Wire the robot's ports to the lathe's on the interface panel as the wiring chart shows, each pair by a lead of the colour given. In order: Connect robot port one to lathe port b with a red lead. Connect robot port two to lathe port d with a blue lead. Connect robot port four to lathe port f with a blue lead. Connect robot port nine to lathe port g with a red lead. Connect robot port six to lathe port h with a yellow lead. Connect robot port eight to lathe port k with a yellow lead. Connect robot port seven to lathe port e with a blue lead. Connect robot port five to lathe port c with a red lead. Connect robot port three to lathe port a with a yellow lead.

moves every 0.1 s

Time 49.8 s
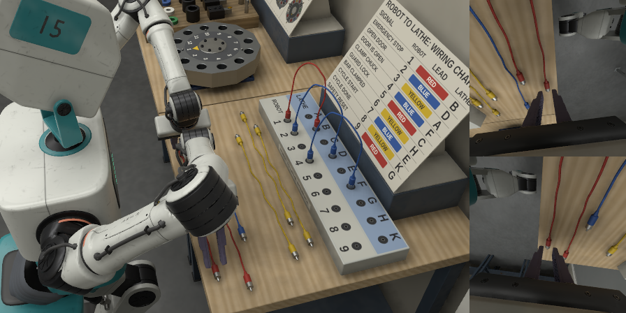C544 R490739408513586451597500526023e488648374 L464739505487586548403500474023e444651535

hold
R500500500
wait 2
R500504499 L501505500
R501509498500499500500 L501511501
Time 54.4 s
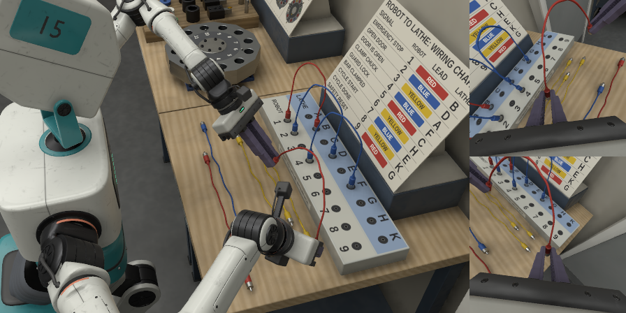C544 R543724407551575542576483438013e468679316 L527724471560576474447513416014e441659546

R523500504516509494500e497516495 L530501486488493488500
R522500505516509494500e497514495 L530500485488493489500
R521500506515508494500e500511498 L532500485488493490500
R520501507514508495500e502506500 L535501485489493489500
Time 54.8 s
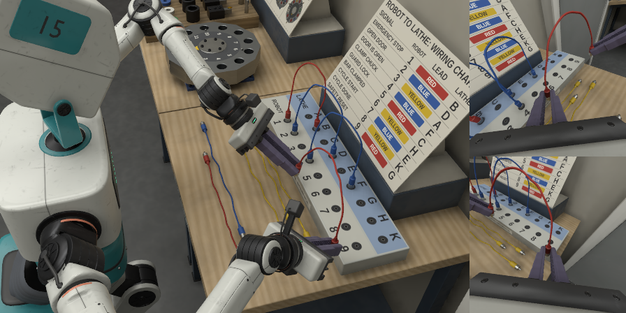C544 R553724409563559551566493425013e467685314 L540724464574560469458505409014e447666544

R517501507511507496500 L537501484491495491500
R515502508506504498500 L538501484495497495500
R514502508503501499500 L538501485498498498500e521508476
R512502508 L536502486e519505474
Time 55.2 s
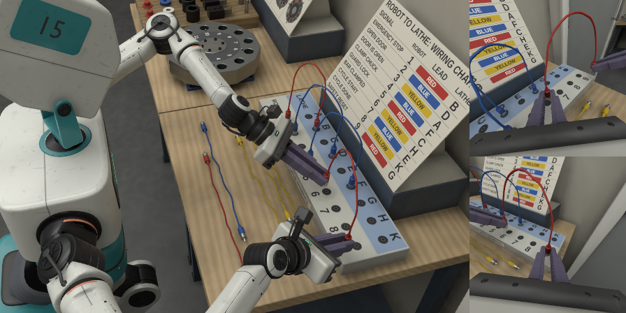C544 R560725413569550553561500421013e471684316 L557725457580551468463500407014e457674536

R510503508 L534503487500500499500e517504473
R510503508 L532504488
R510504507 L527503490
R509505506 L522504493
